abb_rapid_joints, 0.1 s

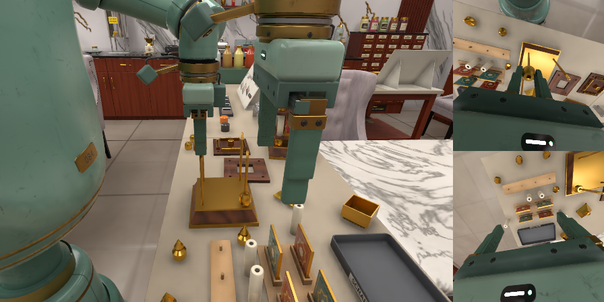R joints 108 28 -111 111 -107 86 -126, 399 -99 257, 0 0 -100, 0 100 0, 110. L joints 73 33 -89 127 107 -112 130, 309 98 184, 0 0 -100, 0 100 0, 25. Torso joints 454. Base. Camera 325 -337 386, 7 89 -44, 100 -7 2
T_ROB_R: MoveAbsJ [107.7,28.0,-111.4,110.7,-107.0,85.8,-125.9], vmax, fine, tool0;
T_ROB_R: g_MoveTo 110.0;
T_ROB_L: MoveAbsJ [73.0,33.0,-89.2,126.8,107.5,-112.1,130.1], vmax, fine, tool0;
T_ROB_L: g_MoveTo 25.2;
Set_torso [454.3];
Set_base [0.0,0.0,0.0];

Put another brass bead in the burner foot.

T_ROB_L: MoveAbsJ [72.0,33.2,-89.4,126.7,106.2,-111.6,129.5], vmax, fine, tool0;
T_ROB_L: g_MoveTo 19.3;
